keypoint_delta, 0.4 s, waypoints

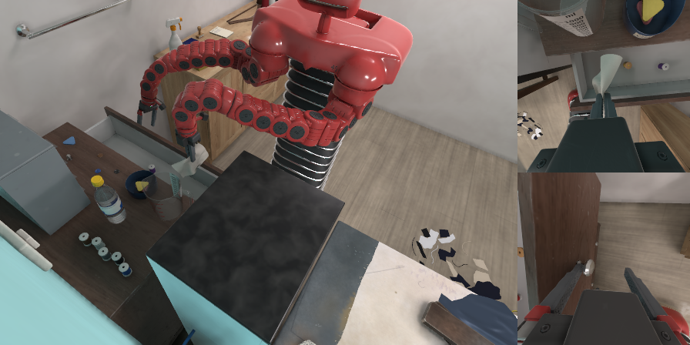R -492 1044 1121, -23 95 -20, 48 29 83, 80. L -191 839 744, 0 100 0, -84 0 54, 3. Camera 1102, 6 77 63, 100 -7 0

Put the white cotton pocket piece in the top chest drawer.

R520501537506506504509499504 L500500500496500503504500498
